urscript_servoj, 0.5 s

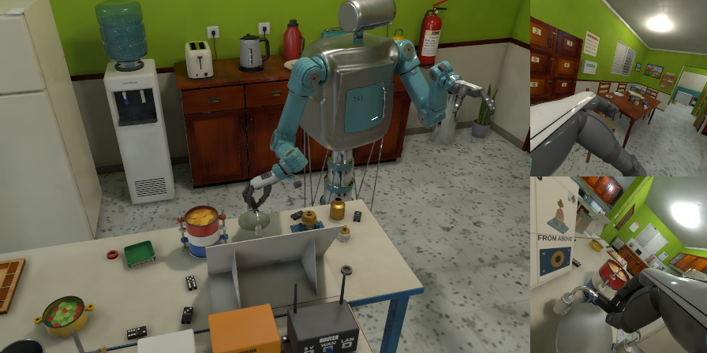R joints -6 16 27 112 -36 -99 72, 246 -590 159, -8 -29 -95, -27 -92 30, 15, tips 15 32 124, 21 61 126, 4 62 125. L joints 32 16 -18 139 1 -93 87, 504 158 458, 66 -57 -50, -71 -69 -14, 96, tips 15 12 123, 21 -106 124, 4 -106 125. Torso joints 409. Base. Camera 1379 -1145 1097, -74 39 -54, 48 88 -2
servoj([-0.0987, 0.2804, 0.4766, 1.9583, -0.6290, -1.7309, 1.2571]) # right
rq_move(216) # right
set_thumb([0.015, 0.032, 0.124]) # right
set_index([0.021, 0.061, 0.126]) # right
set_middle([0.004, 0.062, 0.125]) # right
servoj([0.5648, 0.2713, -0.3056, 2.4208, 0.0138, -1.6186, 1.5149]) # left
rq_move(0) # left
set_thumb([0.015, 0.012, 0.123]) # left
set_index([0.021, -0.106, 0.124]) # left
set_middle([0.004, -0.106, 0.125]) # left
set_torso([0.409])
set_base([0.000, 0.000, 0.0000])

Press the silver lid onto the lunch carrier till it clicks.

servoj([-0.1925, 0.3611, 0.5722, 2.1645, -0.4227, -1.6902, 1.0343]) # right
rq_move(254) # right
set_thumb([0.016, 0.046, 0.120]) # right
set_index([0.021, 0.050, 0.122]) # right
set_middle([0.004, 0.058, 0.123]) # right
servoj([0.5622, 0.2718, -0.3053, 2.4209, 0.0133, -1.6164, 1.5151]) # left
